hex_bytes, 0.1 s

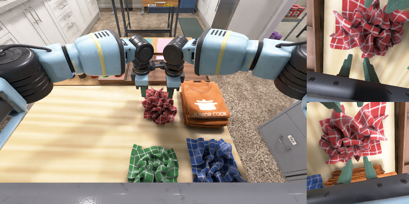R 76 426 376, 0 100 0, 0 0 100, 28. L -44 429 387, 0 100 0, 0 0 -100, 28. Base. Head 0 53. Camera 1272, 0 80 61, 100 0 0

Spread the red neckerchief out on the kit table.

7E1874808800800800BF37F578281980B8017FFBDB800800800800800
